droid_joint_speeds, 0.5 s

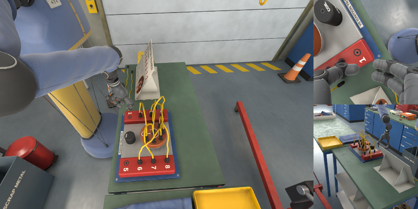R joints 86 49 -121 134 -66 -33 12, 487 -246 122, 14 -1 -99, -92 37 -13, 28, tips 0 -26 159, 15 25 160, -15 24 160. Torso joints 935. Base. Camera 793 -788 808, -13 65 -75, 98 18 -1

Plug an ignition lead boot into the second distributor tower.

[-0.05, -0.60, -0.07, -0.11, -0.39, 0.11, 0.13, 0.82, 0.000, 0.000, 0.000, 0.000, 0.000, 0.000, 0.000, 0.000, 0.000, 0.000, 0.000, 0.000, 0.000]
